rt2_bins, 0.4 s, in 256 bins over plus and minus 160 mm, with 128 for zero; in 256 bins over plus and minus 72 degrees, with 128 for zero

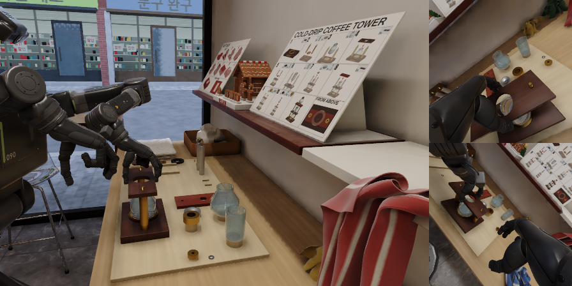R 362 -181 1033, 0 1 -100, 82 57 0, 63, tips 15 8 125, 24 85 126, 6 86 126, -10 40 66, -22 39 59. L 412 65 924, 3 -6 -100, -96 -29 -1, 75, tips 15 -1 125, 24 -90 126, 6 -90 125, -10 -43 56, -22 -42 51. Base. Camera 642 -770 1281, 0 96 -27, 100 1 2

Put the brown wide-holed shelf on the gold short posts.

0 128 128 128 128 128 128 88 128 128 128 128 128 128 128 128 128 128 128 128 128 128 128 128 128 128 128 128 128 51 128 145 128 128 119 127 128 119 129 128 128 128 128 128 128 128 128 128
